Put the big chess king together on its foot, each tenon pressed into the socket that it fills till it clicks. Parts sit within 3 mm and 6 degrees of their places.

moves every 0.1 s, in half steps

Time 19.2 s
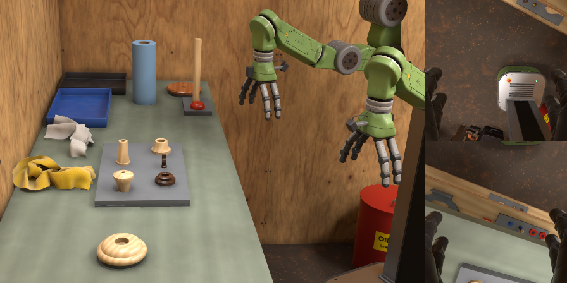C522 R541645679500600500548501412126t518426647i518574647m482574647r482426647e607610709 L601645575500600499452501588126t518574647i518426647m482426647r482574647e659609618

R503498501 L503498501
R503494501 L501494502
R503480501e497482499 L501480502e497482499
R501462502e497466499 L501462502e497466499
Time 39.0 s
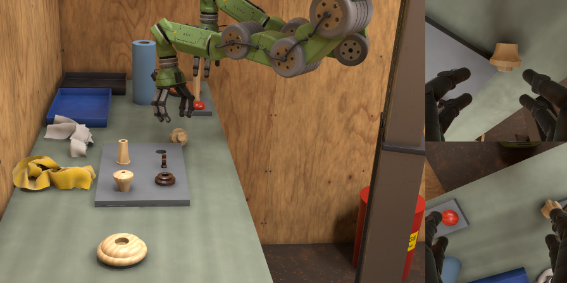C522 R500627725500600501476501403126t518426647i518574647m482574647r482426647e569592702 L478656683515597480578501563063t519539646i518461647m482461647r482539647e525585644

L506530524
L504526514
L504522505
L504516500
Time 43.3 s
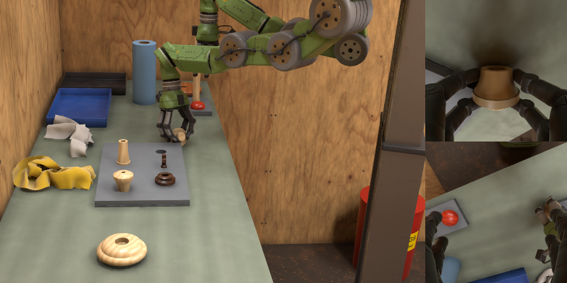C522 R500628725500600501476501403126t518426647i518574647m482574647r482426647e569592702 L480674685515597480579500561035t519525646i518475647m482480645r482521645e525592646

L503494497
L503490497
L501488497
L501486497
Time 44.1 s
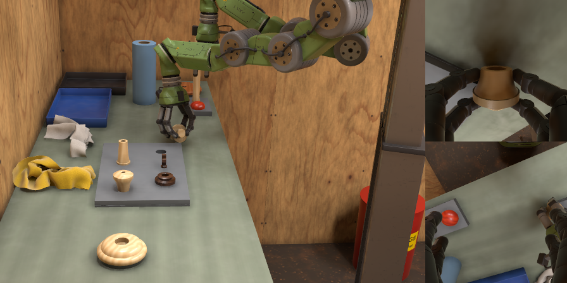C522 R500628725500600501476501403126t518426647i518574647m482574647r482426647e569592702 L480671685515597480579501561035t519525646i518475647m482480645r482521645e525591646

hold
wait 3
L504492498
L504486498
L503480497
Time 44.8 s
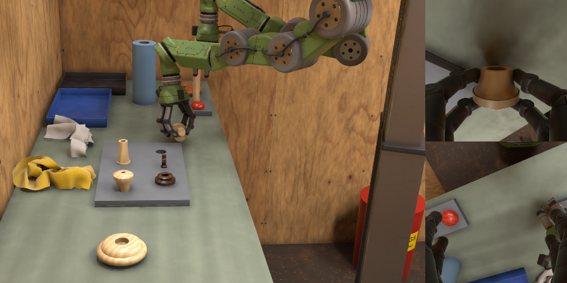C522 R500628725500600501476501403126t518426647i518574647m482574647r482426647e569592702 L480670685515597480579500561035t519525646i518475647m482480645r482521645e525590646

L502474495
L502468490502498504500i500514496m500506499r500493499
L504462485501494506500
L503458477502490510500
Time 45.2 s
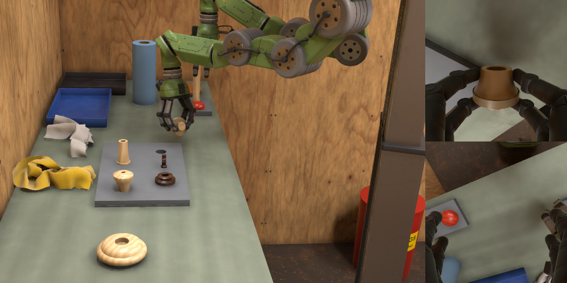C522 R500628725500600500476500403126t518426647i518574647m482574647r482426647e569592702 L480664684512597481578502562035t519525646i518474646m482479646r482521646e527590643

L500456467504488514500
L502458455505486515500
L502460446504486518500
L502462436505484520500
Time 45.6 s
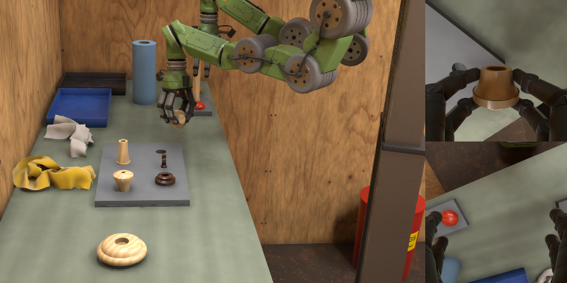C522 R500628725500600500476500403126t518426647i518574647m482574647r482426647e569592702 L480656678504599485572507569035t519525646i518474646m482479646r482521646e535593634

L502464427505482520500
L500468419505480520500
Re498498501 L501474414505480522500e537594446
L498480413505480522500
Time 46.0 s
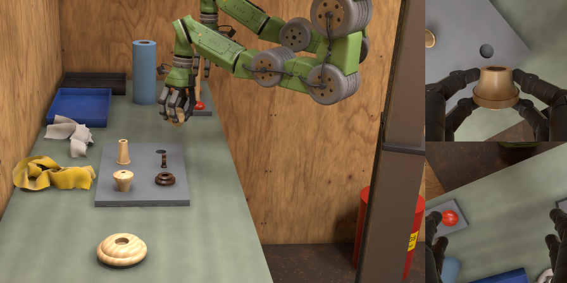C522 R500627724500600500476500403126t518426647i518574647m482574647r482426647e569592702 L479648662490599490560515579035t519525646i518475646m482479646r482520646e545600621

L499484406505480526500
L499486406504480524500
L499488415504480523500
L499492415505480522500
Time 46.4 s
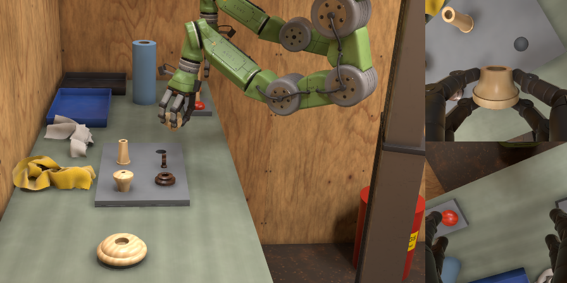C522 R500627724500600500476500403126t518426647i518574647m482574647r482426647e569592702 L479645643474596491545520587035t519525646i518475646m482479646r482520646e555612610

L499494415506482524500
L499498415504480524500
L501498416504480523500
Re498498501 L501500416505480522500e553532467
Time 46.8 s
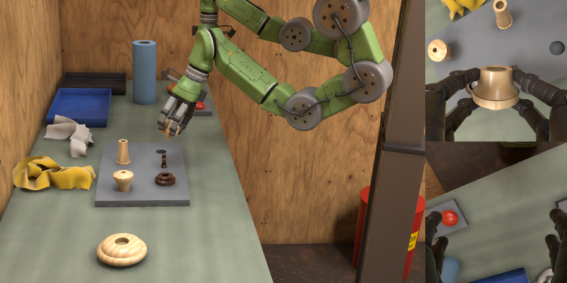C522 R500627724500600500476500403126t518426647i518574647m482574647r482426647e569592702 L478645626459591491529522593035t519525646i518475646m482479646r482520646e567618601

L500502417506480524500
L499504415504480524500
L499504415504482524500
L500506417504482524500
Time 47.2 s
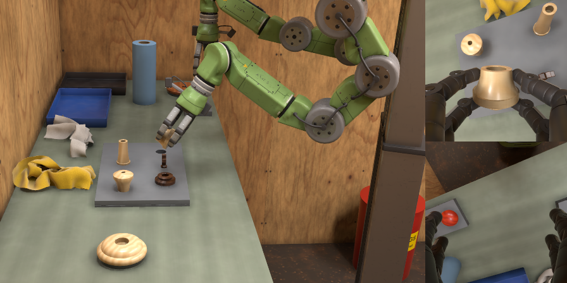C522 R500627724500600501476501403126t518426647i518574647m482574647r482426647e569591702 L477645611448585489514522597035t519525646i518475646m482479646r482520646e578623596

L501508416506480524500
Re498498501 L501510416506480524500e551524497
L498512418504480524500e546524504
L496516418504480524500e543516507
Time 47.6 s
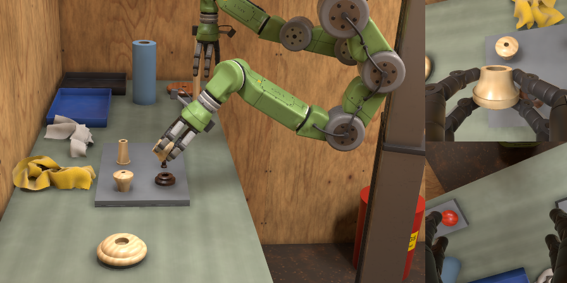C522 R500627724500600500476500403126t518426647i518574647m482574647r482426647e569591702 L477647593436576485498518598035t519525646i518475646m482479646r482520646e589627595

Re498500501 L499520419506480524500e543510511
L499522421507480525500
L498526422505480526500
L497532425504480524500
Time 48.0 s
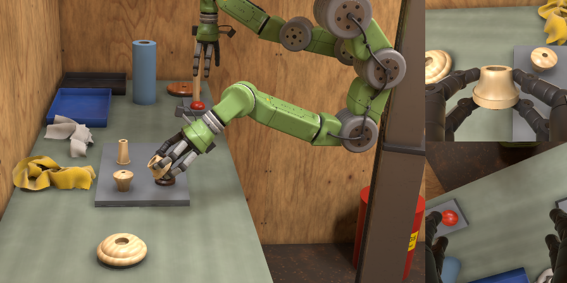C522 R500627724500600501476501403126t518426647i518574647m482574647r482426647e569591702 L476651576427565478481512598035t519525646i518474646m482479646r482520646e596629598

L496536429505482522500
L498538437505484522500
L501540445505484520500
L503542457504488514500
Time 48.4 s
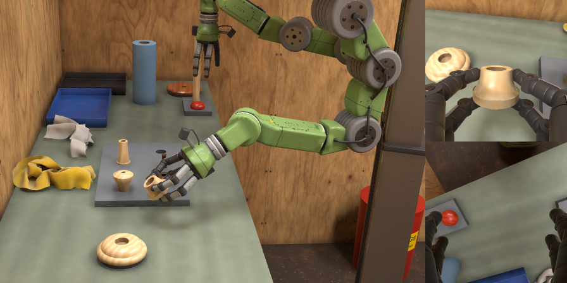C522 R500627724500600501476501403126t518426647i518574647m482574647r482426647e569591702 L475658562421554471468504595035t519525646i518474646m482479646r482520646e598631602

L501542469502492510500
L501540482
L500536489
L500528496
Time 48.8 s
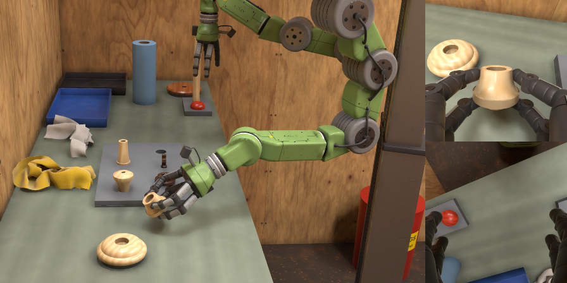C522 R500627724500600501476501403126t518426647i518574647m482574647r482426647e569591702 L474667556419549468464501593035t519525646i518474646m482479646r482520646e597632603

L503524497
L504516498
L504510498
L502504499
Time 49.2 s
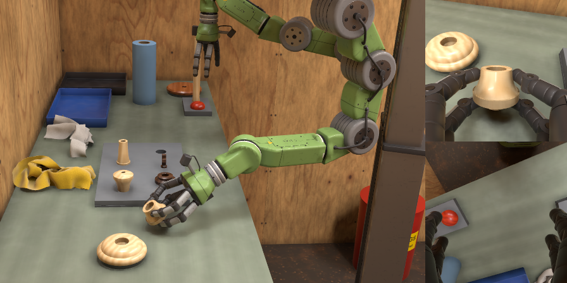C522 R500627724500600501476501403126t518426647i518574647m482574647r482426647e569591702 L475671556419550468464501593035t519525646i518474646m482479646r482520646e597633603

hold
hold
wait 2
L503500501
L502500504t500489497i500515496r500494499
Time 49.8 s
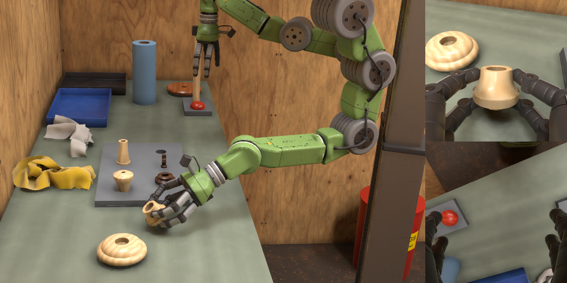C522 R500627724500600501476501403126t518426647i518574647m482574647r482426647e569591702 L474671556419550468464501593035t519525646i518474646m482479646r482520646e597633603

hold
hold
hold
L502500499
L502502499
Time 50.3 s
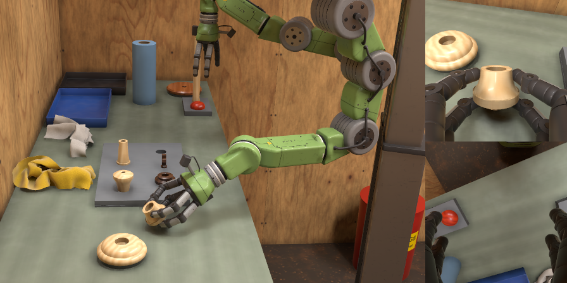C522 R500627724500600501476501403126t518426647i518574647m482574647r482426647e569591702 L474672556419550468464501593035t519525646i518474647m482479646r482521646e597633603

L502506499502498499500
L504510500501498497500
L503512501501500497500
L503510501
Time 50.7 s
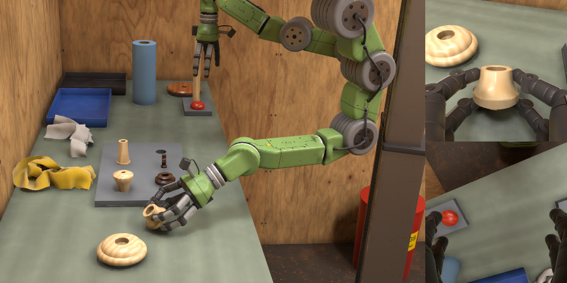C522 R500627724500600501476501403126t518426647i518574647m482574647r482426647e569591702 L475674556420551468463501593035t519525646i518474647m482479646r482521646e596633603

L502508499
hold
L502502499499500498500
hold
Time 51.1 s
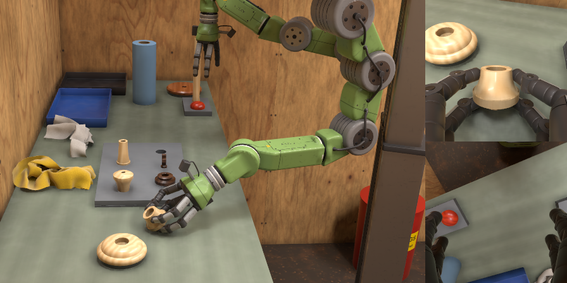C522 R500627724500600501476501403126t518426647i518574647m482574647r482426647e569591702 L475675556421552468463501593035t519525646i518474647m482479646r482521646e596633603

hold
Lt500492498i500512497m500505499r500495499
Lt500497499i500504499m500502499r500498499
Lt500501500i500499500m500499500r500501500
Lt500501500i500499500m500499500r500502500
Lt500502500i500498500m500498500r500502500
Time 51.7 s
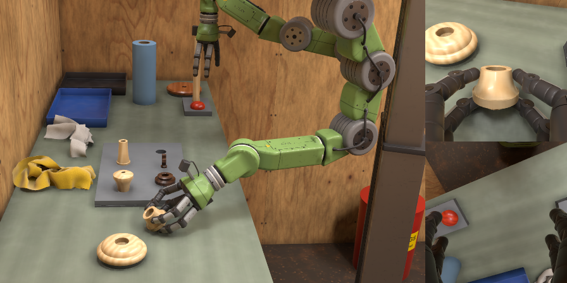C522 R500627724500600501476501403126t518426647i518574647m482574647r482426647e569591702 L475675556421552468463501593038t519527647i518472647m482478646r482521646e596633603

Lt500502500i500498500m500498500r500503500
Lt500506500i500495500m500493500r500509500
Lt500511500i500490500m500487500r500518500
Lt500515500i500485500m500482501r500526500
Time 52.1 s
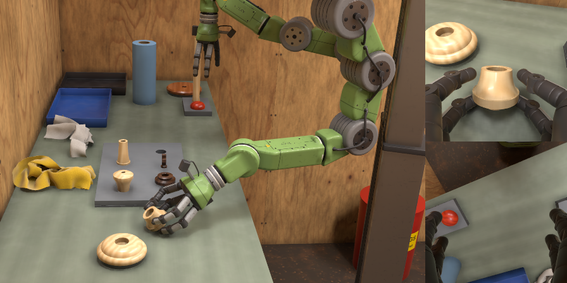C522 R500627724500600501476501403126t518426647i518574647m482574647r482426647e569591702 L475675556421552468463501593049t519533647i518468647m482472646r482528646e596633603

Lt500514500i500485500m500483501r500528499
Lt500508500i500491500m500488500r500523498
Lr500516498
Lt500501500r500508499
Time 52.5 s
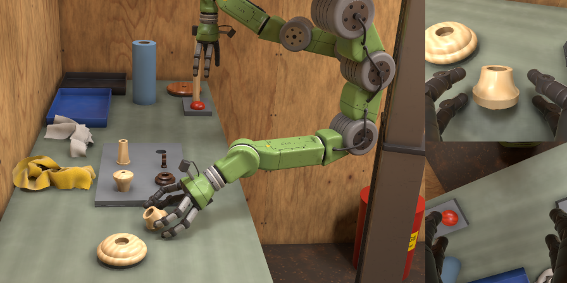C522 R500627724500600501476501403126t518426647i518574647m482574647r482426647e569591702 L475675556421552468463501593075t519545647i518455647m482455647r482558645e596633603

Lr500493501
Lr500488502
Lr500488502
Lr500493501
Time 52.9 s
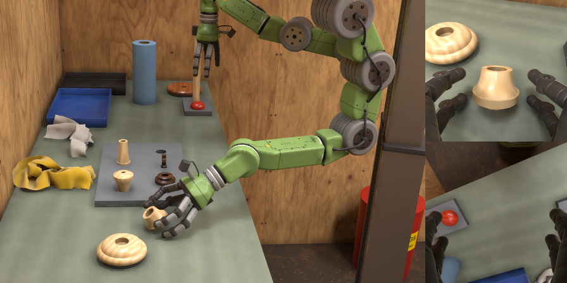C522 R500627724500600501476501403126t518426647i518574647m482574647r482426647e569591702 L475675556421552468463501593075t519546647i518455647m482454646r482548647e596633603

hold
hold
L502496499503500497500
L502494499504500494500
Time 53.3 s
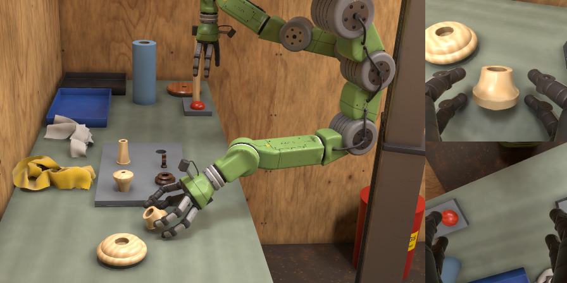C522 R500627724500600501476501403126t518426647i518574647m482574647r482426647e569591702 L475675556421553469463501593075t519546647i518455647m482454646r482546647e596633603

L499492498504500489500
L499494498506500484500
L499492498508500479500
L500492500509500476500
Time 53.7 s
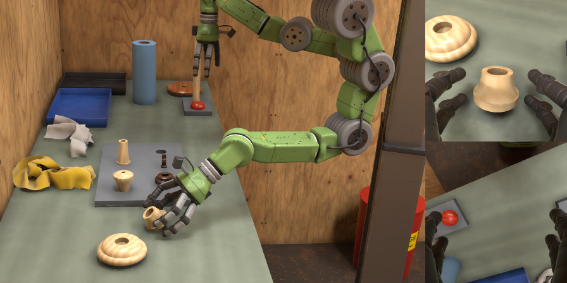C522 R500627724500600501476501403126t518426647i518574647m482574647r482426647e569591702 L475674556428564471463501593075t519546647i518455647m482454646r482546647e592633601

L497490499510502474500
L499492498511502471500
L499494498510502469500
L499494498510500469500
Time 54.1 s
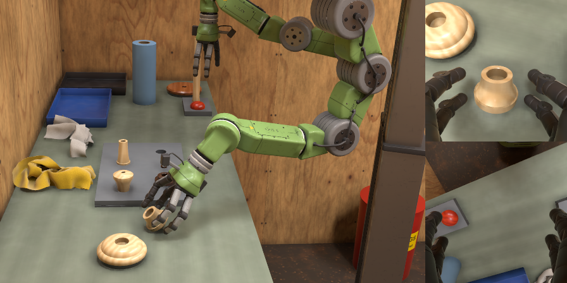C522 R500627724500600501476501403126t518426647i518574647m482574647r482426647e569591702 L475673556441577476464501593075t519546647i518455647m482454646r482546647e583632598

L499494498510500469500
L499494498511500471500
L497494499513500470500
L497494499512500468500
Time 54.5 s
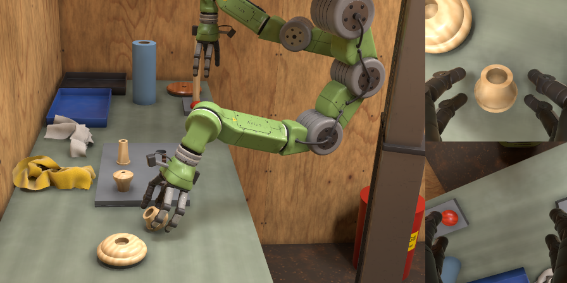C522 R500627724500600501476501403126t518426647i518574647m482574647r482426647e569591702 L474673556460590484465501594075t519546647i518455647m482454646r482546647e572630593

L497494499510502469500
L497496499510502469500
L499498498510500469500
L497496499510500469500
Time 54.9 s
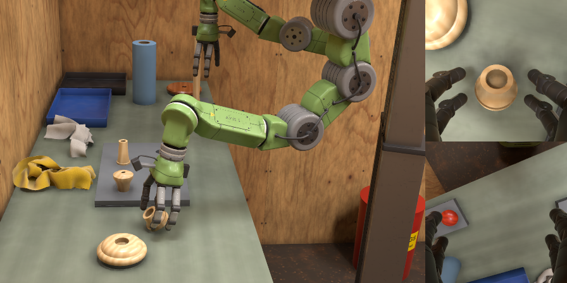C522 R500627724500600501476501403126t518426647i518574647m482574647r482426647e569591702 L474672556481598491466502594075t519546647i518455647m482454646r482546647e559625588

L498498501511502471500
L497498499511502471500
L499500498511500471500e436470476
L497498499511500471500
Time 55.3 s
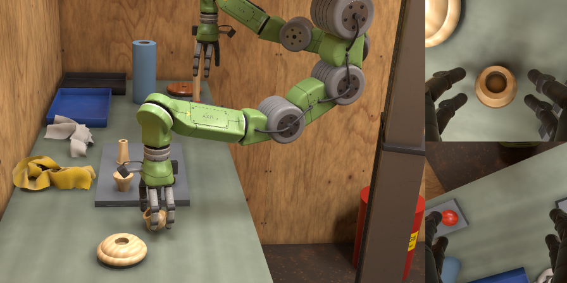C522 R500627724500600501476501403126t518426647i518574647m482574647r482426647e569591702 L474672556499600498467502594075t519546647i518455647m482454646r482546647e546619584

L497500499511500471500
L497500499510500469500
L500502500510500469500
L498502501511502471500
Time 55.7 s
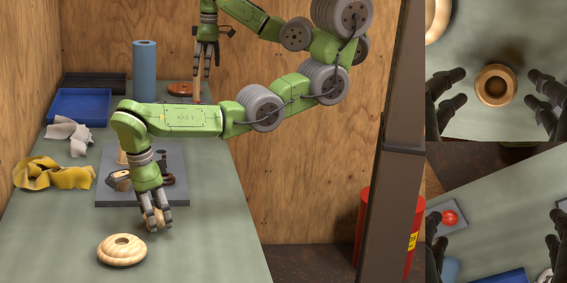C522 R500627724500600501476501403126t518426647i518574647m482574647r482426647e569591702 L474673556524597507467501594075t519546647i518455647m482454646r482546647e533611579

L498502501511502471500
L500502500509500472500
L500502500508500474500
L499504498509500476500
